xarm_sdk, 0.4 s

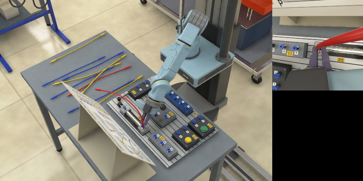R 636 333 79, 64 17 -75, 26 -97 0, 9. Base. Camera 1206 1144 1398, -37 -56 -74, -80 60 -5
arm.set_servo_cartesian([635.9, 333.3, 79.0, 179.8, -41.5, 15.2])
arm.set_gripper_position(103)
base.move(0.0, 0.0, 0.0)

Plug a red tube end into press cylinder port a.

arm.set_servo_cartesian([635.9, 333.4, 67.0, 179.7, -40.7, 15.3])
arm.set_gripper_position(0)
